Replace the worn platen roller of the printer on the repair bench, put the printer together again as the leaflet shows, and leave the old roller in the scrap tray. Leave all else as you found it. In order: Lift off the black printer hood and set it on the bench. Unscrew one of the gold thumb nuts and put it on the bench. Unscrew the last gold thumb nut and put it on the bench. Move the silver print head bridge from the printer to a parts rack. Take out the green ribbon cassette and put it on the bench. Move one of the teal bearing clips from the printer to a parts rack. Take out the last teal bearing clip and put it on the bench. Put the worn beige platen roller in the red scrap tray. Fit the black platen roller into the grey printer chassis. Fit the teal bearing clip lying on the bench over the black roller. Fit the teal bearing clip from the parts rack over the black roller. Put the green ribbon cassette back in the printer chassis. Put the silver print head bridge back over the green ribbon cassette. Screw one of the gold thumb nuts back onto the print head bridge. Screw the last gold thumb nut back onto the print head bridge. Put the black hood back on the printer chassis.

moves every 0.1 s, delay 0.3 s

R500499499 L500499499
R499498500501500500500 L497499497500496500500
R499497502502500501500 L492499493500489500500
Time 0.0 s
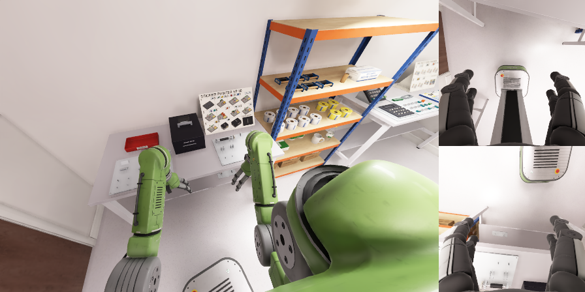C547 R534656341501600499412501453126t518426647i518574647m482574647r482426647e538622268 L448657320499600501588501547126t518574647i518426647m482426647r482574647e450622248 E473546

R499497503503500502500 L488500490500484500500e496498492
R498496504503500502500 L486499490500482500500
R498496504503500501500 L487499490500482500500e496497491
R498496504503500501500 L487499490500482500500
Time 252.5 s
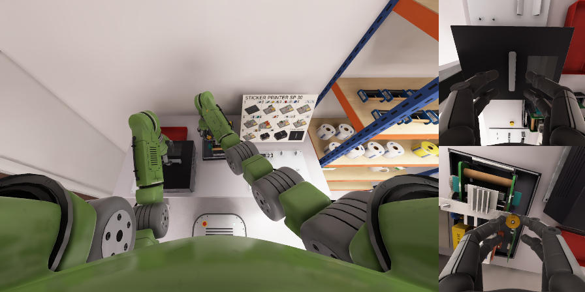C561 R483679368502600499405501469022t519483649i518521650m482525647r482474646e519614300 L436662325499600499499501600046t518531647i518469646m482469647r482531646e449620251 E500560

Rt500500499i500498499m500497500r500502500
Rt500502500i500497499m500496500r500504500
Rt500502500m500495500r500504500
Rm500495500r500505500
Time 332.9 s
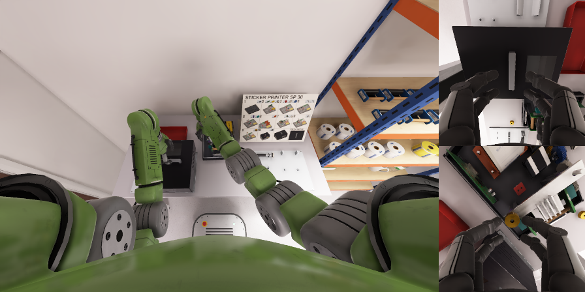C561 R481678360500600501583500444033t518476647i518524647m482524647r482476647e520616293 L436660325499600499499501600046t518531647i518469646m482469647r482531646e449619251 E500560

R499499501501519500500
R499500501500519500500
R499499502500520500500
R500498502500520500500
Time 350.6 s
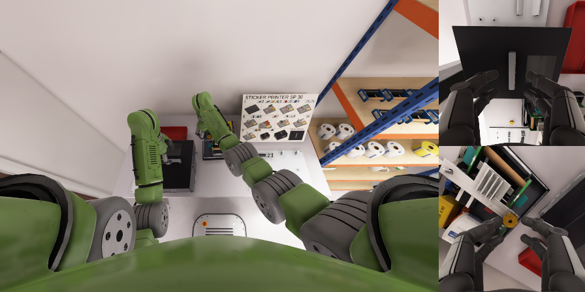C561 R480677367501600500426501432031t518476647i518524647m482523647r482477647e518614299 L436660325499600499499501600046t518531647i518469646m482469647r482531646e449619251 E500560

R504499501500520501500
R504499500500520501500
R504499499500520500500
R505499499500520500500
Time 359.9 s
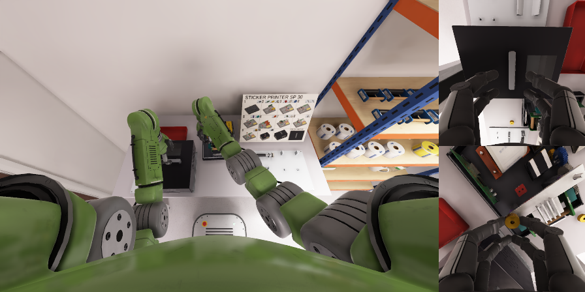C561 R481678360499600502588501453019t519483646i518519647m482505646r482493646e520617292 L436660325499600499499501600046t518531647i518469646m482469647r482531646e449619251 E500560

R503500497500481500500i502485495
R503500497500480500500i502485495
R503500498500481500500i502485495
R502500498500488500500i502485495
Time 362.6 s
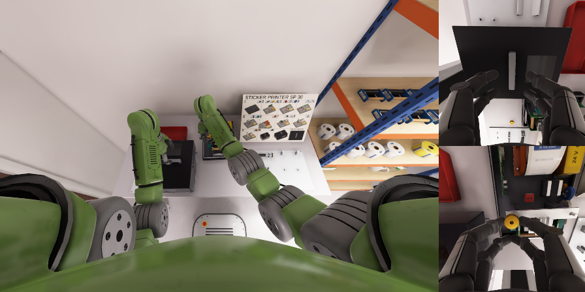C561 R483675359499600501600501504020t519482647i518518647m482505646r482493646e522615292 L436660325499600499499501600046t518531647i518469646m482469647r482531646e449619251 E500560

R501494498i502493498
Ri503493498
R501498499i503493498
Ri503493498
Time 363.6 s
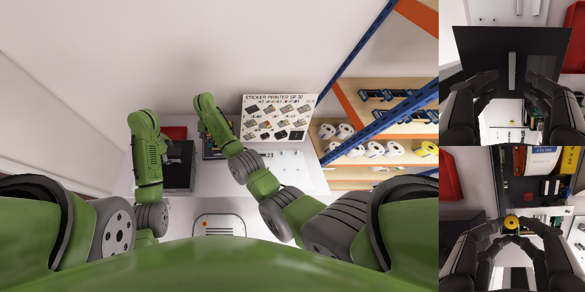C561 R484672359499600501600501503020t519482647i518518647m482505646r482493646e522614292 L436660325499600499499501600046t518531647i518469646m482469647r482531646e449619251 E500560

R497496482500519500500t499506498i503492497m500494497r500506497
R497497482500519500500t499507498i503491497m500493497r500507497
R497497483500519500500t500508497i503489496m500491496r500508496
R496497482500518500500i503488496m500490495r500510496
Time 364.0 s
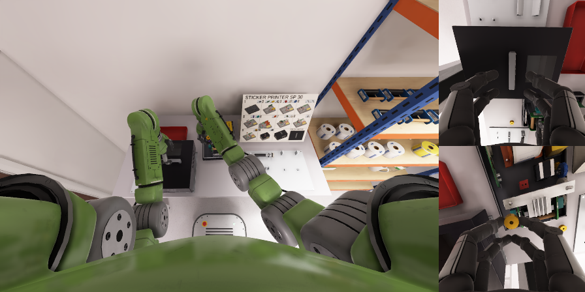C561 R482671352499600501598501480020t519482647i518518647m482505646r482493646e522617287 L436660325499600499499501600046t518531647i518469646m482469647r482531646e449619251 E500560

R496498482500518500500t500509496i503487495m500489494r500511495
R497500483499519500500i502486495m500488494
R498505485499519500500i502486495
R498509486500519500500t500509497i502486495
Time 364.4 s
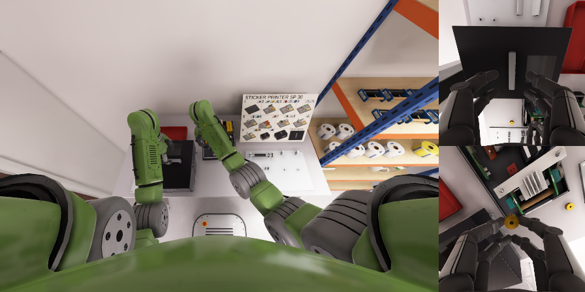C561 R481670346500600502589501454019t518482647i518518647m482505646r482493646e523620282 L436660325499600499499501600046t518531647i518469646m482469647r482531646e449619251 E500560

R499510486500518500500i502486495
R498509486500518500500i502486495
R498510486500519500500t500507498i502489496m500492496r500508496
R498510486500519500500i502489496r500509496
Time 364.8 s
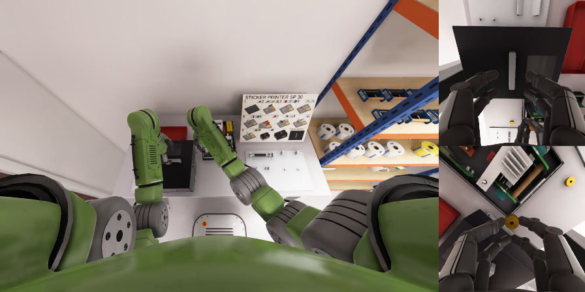C561 R479672340500600502573501432019t518482646i518518647m482505646r482493646e524624278 L436660325499600499499501600046t518531647i518469646m482469647r482531646e449619252 E500560

R499510486500519500500t500508497i502488495m500490495r500510495
R498510486500518500500t500510496i502487495m500489494r500511495
R498509486500518501500i502487495
R498510487500518501500t500509497i502488496m500490495r500510496
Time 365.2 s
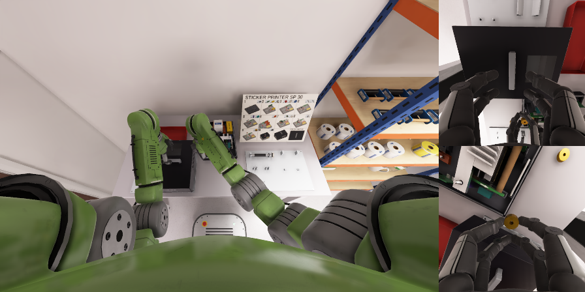C561 R478676334501600502553501415019t518482647i518518647m482505646r482493646e525627274 L436660325499600499499501600046t518531647i518469646m482469647r482531646e449619252 E500560

R498514489500517500500t500507498i502490497m500492497r500508497
R499520491499515500500i502490497
R499527495500513500500t500504498i502494498m500495498r500504498
R500532497500511500500t501505498i502492498r500505498
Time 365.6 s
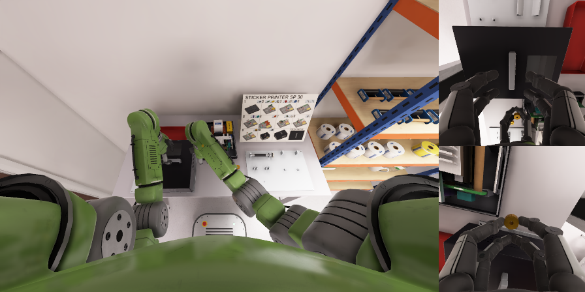C561 R477680329500600502529501404019t518482646i518517646m482505646r482493646e526631270 L436660325499600499499501600046t518531647i518469646m482469647r482531646e449619252 E500560

R500533498500510501500t501507498i502491497m500493497r500507497
R501528498500509501500i501490496m500491496r500509496
R501516498t500508497i501488496m500490495r500510496
Rt500509497i501487496m500489495r500511496
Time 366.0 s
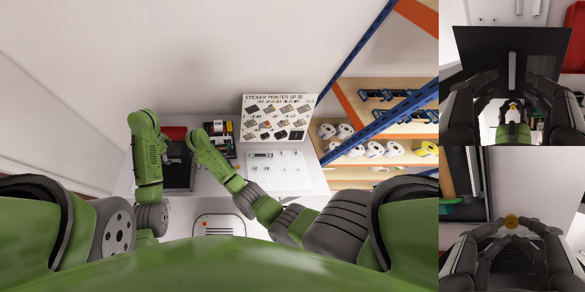C561 R476691327502600501510501400020t518482647i518518647m482505646r482493646e527634269 L436660325499600499499501600046t518531647i518469646m482469647r482531646e449619252 E500560

Rt500507498i502490497m500492497r500508497
R501499499501500500500t500504498i502494498m500495498r500504498
Ri502494498
Ri502494498
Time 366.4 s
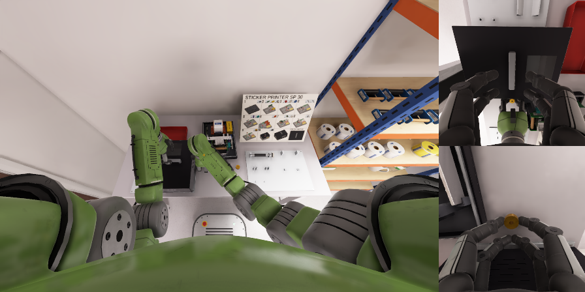C561 R476699326501600500502500400019t519482647i518518647m482505646r482493646e527636268 L436660325499600499499501600046t518531647i518469646m482469647r482531646e449619251 E500560

Ri502493498
R501501500i502493498
R501503500i502493498
R501503500i502493498
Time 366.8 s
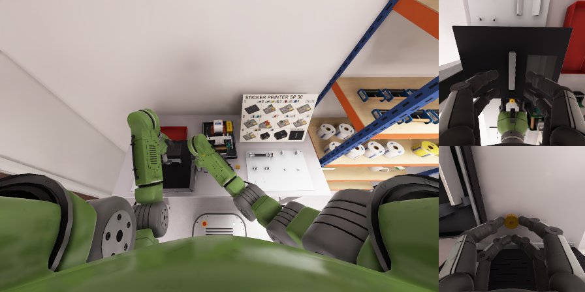C561 R476699327501600501501501400020t519482646i518518647m482505646r482493646e527636268 L436660325499600499499501600046t518531647i518469646m482469647r482531646e449619252 E500560

R501503499i502493498
R501504499i502493498
R501504499i502493498
R501503499i502493498
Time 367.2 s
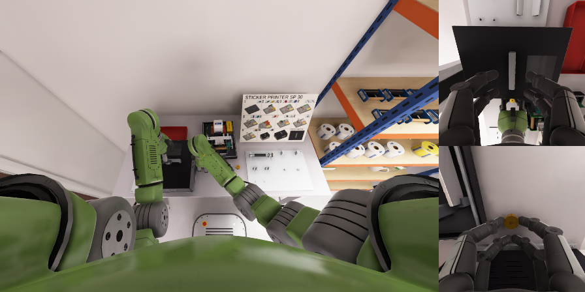C561 R476700327501600501502501400020t519482646i518518647m482505646r482493646e527636268 L436660325499600499499501600046t518531647i518469646m482469647r482531646e449619252 E500560

R501503499i502493498
R501504499i502493498
R500504499i502493498
R500503499i502493498
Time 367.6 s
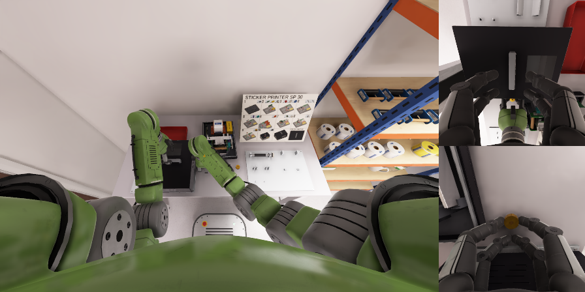C561 R477702327501600501501501400020t519482646i518518647m482505646r482493646e527636268 L436660325499600499499501600046t518531647i518469646m482469647r482531646e449619252 E500560

R501499499t500506498i502492497m500494497r500506497
Ri502492497m500493497r500507497
Ri502492497
Ri502492497
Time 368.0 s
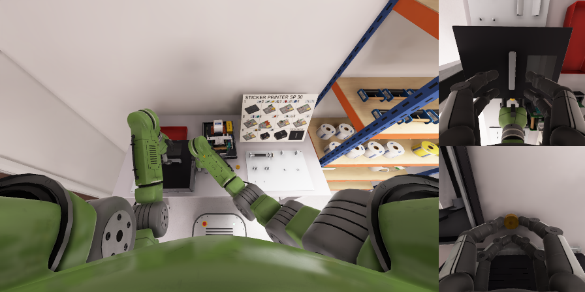C561 R476703327501600501501501400020t519481646i518517647m482505646r482493646e527636269 L436660325499600499499501600046t518531647i518469646m482469647r482531646e449619252 E500560

Ri502492497
Ri502492497
Rt500505499i501494498m500495498r500505498
Rt500501500i500498500m500499500r500501500
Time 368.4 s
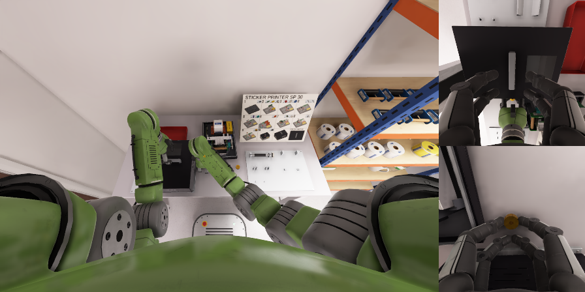C561 R477703327501600501501501400020t519481646i518517646m482505646r482493646e527636268 L436660325499600499499501600046t518531647i518469646m482469647r482531646e449619252 E500560

Rt500499500i500501500m500501500r500499500
Rt500499500i500501500m500501500r500499500
Rt500498500i500502500m500502500r500498500
Rt500498500i500502500m500503500r500497500
Rt500494500i500506500m500508500r500491500
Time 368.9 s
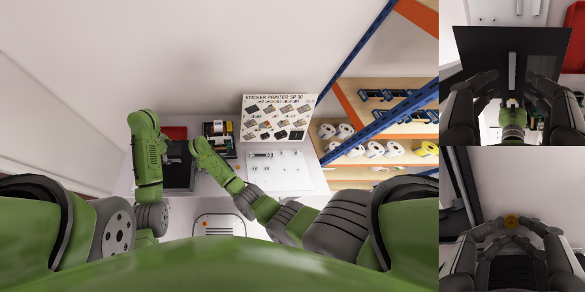C561 R477703327501600501502501400022t519480647i518519647m482506647r482492646e527636268 L436660325499600499499501600046t518531647i518469646m482469647r482531646e449619252 E500560

Rt500490500i500510500m500519500r500483500
Rt500493500i500507500m500518500r500484500
Rt500498500i500503500
Rt500502500
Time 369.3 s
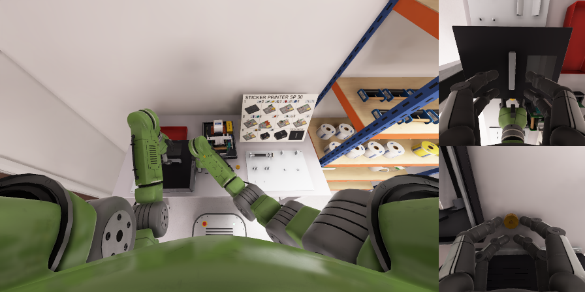C561 R477703327501600501502501400031t519475647i518523647m482512647r482486646e527636268 L436660325499600499499501600046t518531647i518469646m482469647r482531646e449619252 E500560

hold
hold
Rr500498501
R501499499
